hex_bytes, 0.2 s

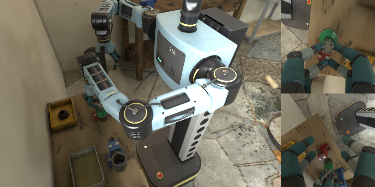R -162 552 729, 0 100 0, 99 -1 -10, 56, tips 19 -36 131, 19 36 131, -19 37 131, -19 -36 131. L -193 622 538, 0 100 0, -80 0 -60, 18, tips 19 17 130, 19 -17 130, -19 -5 126, -19 6 126. Base. Camera 778, 0 72 69, 100 0 0

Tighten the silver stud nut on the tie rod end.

8008008008008008007FB8008008008008008008008008008008008008087C98017FD803B19F9E800800800800800800800800800800800800800800800
